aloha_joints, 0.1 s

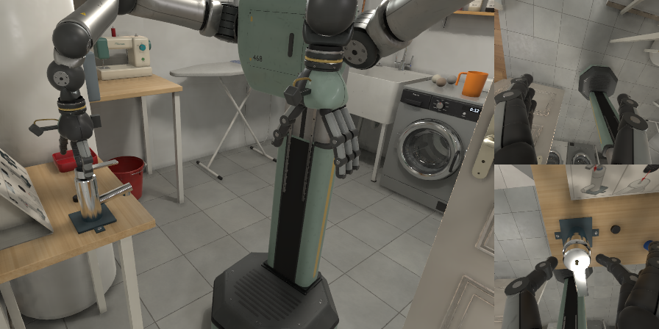R joints 105 25 -122 79 -68 18 -119, 620 -206 162, 0 0 -100, -15 -99 0, 60, tips 0 -39 145, 23 102 129, 0 38 146, -23 101 131. L joints 153 55 -141 124 -77 29 -123, 423 332 331, 0 0 -100, 0 -100 0, 126, tips 0 76 145, 23 -74 147, 0 -74 147, -23 -74 147. Torso joints 778. Base. Camera 913 622 573, -67 -60 -44, -68 73 5
[2.672, 0.961, -2.457, 2.168, -1.346, 0.504, -2.144, 1.00, 0.000, 0.076, 0.145, 0.023, -0.074, 0.147, 0.000, -0.074, 0.147, -0.023, -0.074, 0.147, 1.836, 0.445, -2.127, 1.372, -1.179, 0.318, -2.070, 0.47, 0.000, -0.039, 0.145, 0.023, 0.102, 0.129, 0.000, 0.038, 0.146, -0.023, 0.101, 0.131, 0.778, 0.000, 0.000, 0.000]

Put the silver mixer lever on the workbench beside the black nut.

[2.672, 0.961, -2.457, 2.168, -1.346, 0.504, -2.145, 1.00, 0.000, 0.076, 0.145, 0.023, -0.074, 0.147, 0.000, -0.074, 0.147, -0.023, -0.074, 0.147, 1.830, 0.448, -2.127, 1.373, -1.173, 0.311, -2.066, 0.47, 0.000, -0.039, 0.145, 0.023, 0.102, 0.129, 0.000, 0.038, 0.147, -0.023, 0.103, 0.129, 0.778, 0.000, 0.000, 0.000]
